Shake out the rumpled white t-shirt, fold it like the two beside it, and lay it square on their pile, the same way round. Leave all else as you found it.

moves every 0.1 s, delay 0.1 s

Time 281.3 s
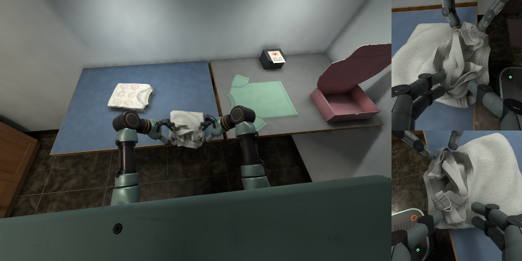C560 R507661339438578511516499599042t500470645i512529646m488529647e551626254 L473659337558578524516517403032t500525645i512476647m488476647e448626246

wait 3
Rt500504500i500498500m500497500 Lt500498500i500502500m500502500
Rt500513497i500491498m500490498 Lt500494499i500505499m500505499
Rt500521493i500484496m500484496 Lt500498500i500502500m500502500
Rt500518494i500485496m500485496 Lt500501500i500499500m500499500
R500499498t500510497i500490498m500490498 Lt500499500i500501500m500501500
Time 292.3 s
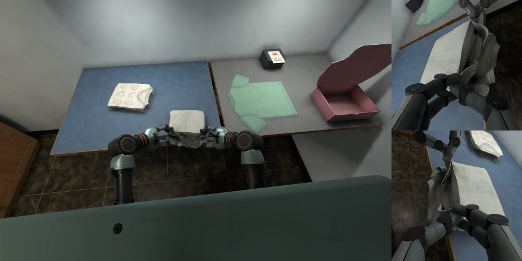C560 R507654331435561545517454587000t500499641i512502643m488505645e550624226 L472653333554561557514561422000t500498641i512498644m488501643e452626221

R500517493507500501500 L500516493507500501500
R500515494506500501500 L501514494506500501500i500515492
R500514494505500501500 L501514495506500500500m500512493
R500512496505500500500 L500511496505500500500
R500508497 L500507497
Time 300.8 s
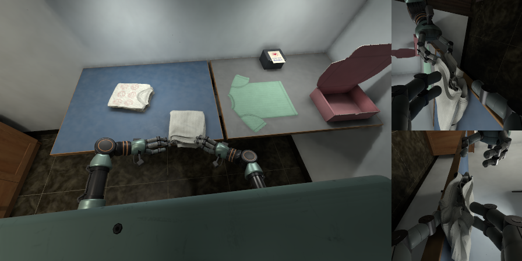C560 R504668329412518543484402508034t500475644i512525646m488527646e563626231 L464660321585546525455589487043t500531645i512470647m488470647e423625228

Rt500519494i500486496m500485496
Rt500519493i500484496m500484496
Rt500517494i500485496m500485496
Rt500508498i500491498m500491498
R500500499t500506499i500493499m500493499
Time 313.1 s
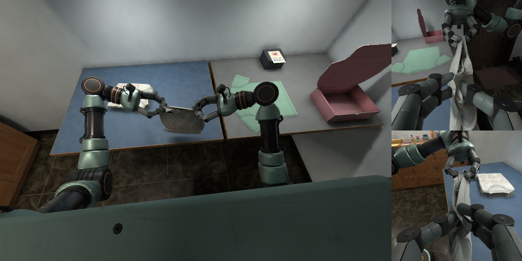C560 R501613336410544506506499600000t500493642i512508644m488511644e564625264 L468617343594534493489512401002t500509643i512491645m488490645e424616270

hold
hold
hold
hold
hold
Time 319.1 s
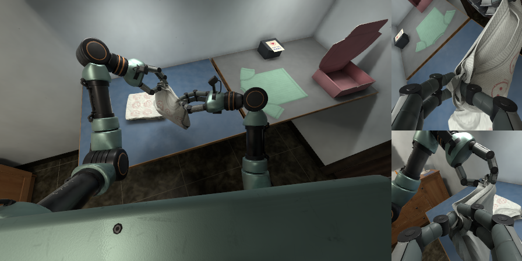C560 R489603338405526518525525594000t500494642i512508645m488511645e545626257 L467607363567571524475551418001t500509643i512491645m488491645e432609284

B510575462
B510577461
B510578461
B510577462
B510576462
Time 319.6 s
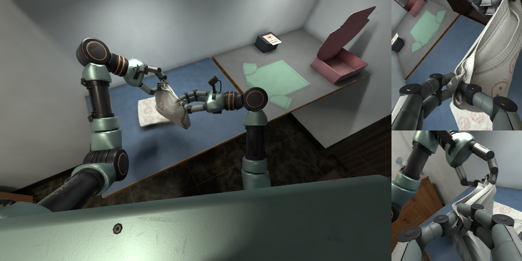C560 R489603338405526518525525594000t500494642i512508645m488511645e545626257 L467607364567571524475551418001t500509643i512491645m488491645e433609284

Rt500517491 B510577462
B510576462
B509573464
Ri500484492m500482492 B509572464
B509571465
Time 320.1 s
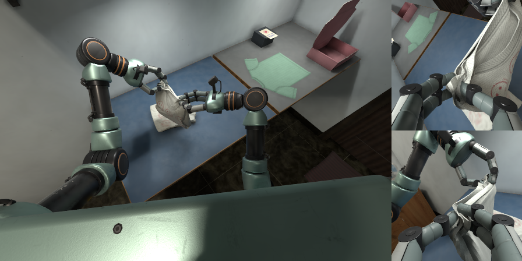C560 R489603338405526518525525594000t500495642i512509645m488512645e549626258 L467607363567570523475551418000t500509643i512492645m488491645e436609283

B508567466
B508564468
B508561469
B507557471
B506553473
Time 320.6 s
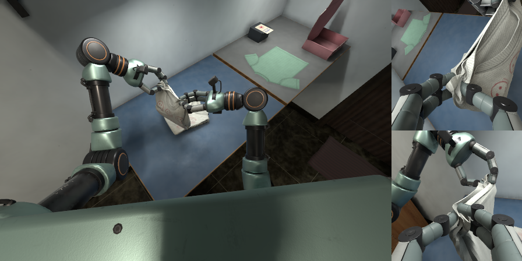C560 R489603338405526518525525594000t500495642i512509645m488512645e549626258 L467607363567570524475551418000t500509643i512492645m488491645e436609283

B505549476
B505543479
B504538481
R503499499500500501500 B504533483
B503528486
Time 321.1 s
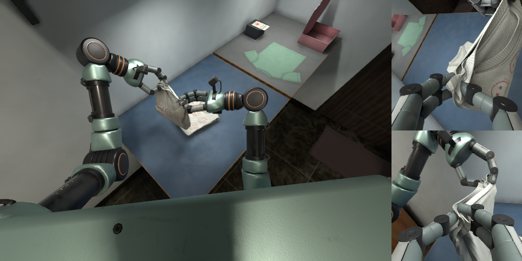C560 R489603338405527518525525594000t500495642i512509645m488512646e549626258 L467607363567570524475551418000t500509643i512492645m488491645e436609283

B503522489
B502516492
B501511495
hold
hold
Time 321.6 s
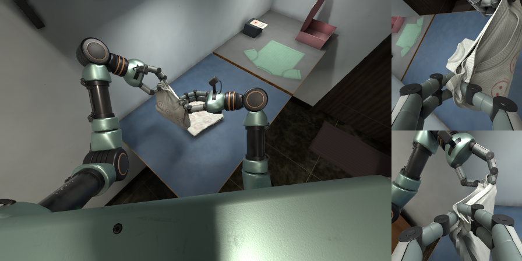C560 R489603338405526518525525594000t500495642i512509645m488512646e549626257 L467607363567570523475551418000t500509643i512492645m488491645e436609283

hold
hold
hold
hold
hold
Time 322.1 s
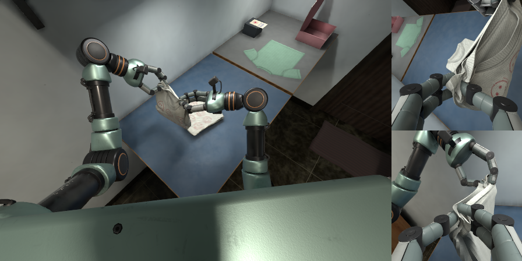C560 R489603338405526518524525594000t500495642i512509645m488512646e548626257 L467607363567571523475551418000t500509643i512492645m488491645e435609283

hold
hold
hold
R501503499499501500500 L501503499499500500500
R502507499498503500500 L502507500498499501500
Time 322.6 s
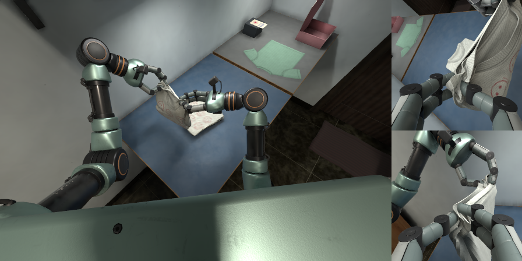C560 R489603338405526518525525594000t500495642i512509645m488512646e549626257 L467607363567571523475551418000t500509643i512492645m488491645e436609283

R503511499497504499500 L503511500497499501500
R504512500497504499500 L503512500497499501500
R504512500497504499500 L503513501496500501500
R504514500497504500500 L503513501496500501500
R504514500496505500500 L504514501496499501500
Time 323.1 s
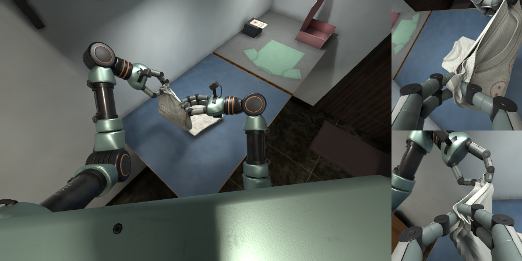C560 R490610339407528523531529590000t500495642i512509645m488512646e550626253 L468614364566573519475545414000t500509643i512492645m488491645e438609283

R504515500496505499500 L504515501496499501500
R504514499496505499500 L504515501495499501500i500515493
R503514499496505499500 L503514501496499501500
R503514500496505499500 L503514501496499501500
R504514500497505499500 L503514501496499501500
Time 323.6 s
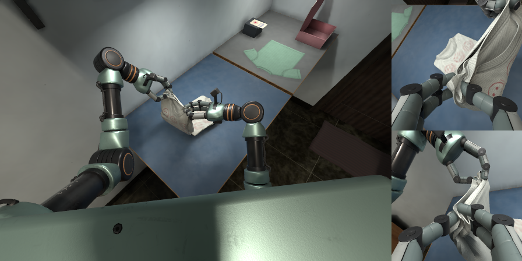C560 R492618340409531529539535585000t500495642i512509645m488512646e550627247 L470622365564575515476538411000t500509643i512492645m488491645e440609283

R504513500497504499500 L503513501496499501500
R504513499497504499500 L503512500497499501500
R503511500497504500500 L503511500497500500500
R502509499497503500500 L502509500497500500500
hold
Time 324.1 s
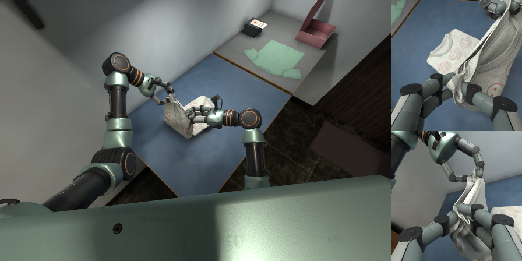C560 R493624340412533533545539580000t500495642i512509645m488512646e551627244 L472628365564576511477532408000t500509643i512492645m488491645e441608284

R501501499 L500501499
L500499499
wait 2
B501499500
B505492500
B513479500
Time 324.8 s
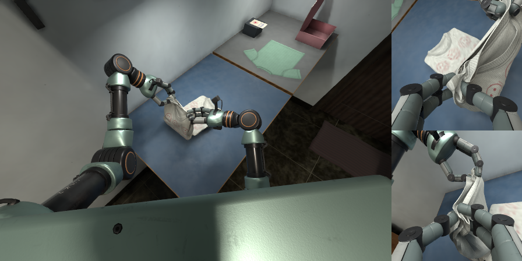C560 R494626340412534534546540579000t500495642i512509645m488512646e552627245 L472630366564576510477531408000t500509643i512492645m488491645e442608285

B521467500
B525461500
B523465500
B516476500
hold
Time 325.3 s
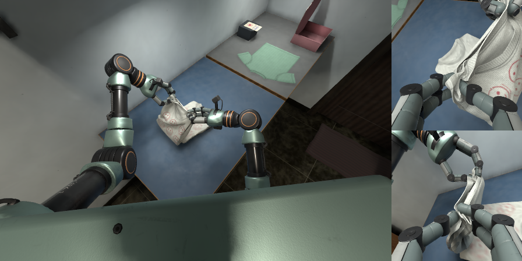C561 R493626340412534534546541579000t500495642i512509645m488511646e550627243 L471630365563577509477530408000t500509643i512492645m488491645e440608283

hold
hold
hold
hold
hold
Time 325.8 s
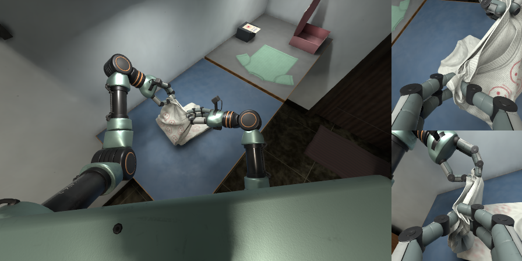C560 R494625341412534534546540579000t500495642i512509645m488511646e552627245 L472630366564576510477531408000t500509643i512492645m488491645e443608285

hold
hold
hold
hold
hold
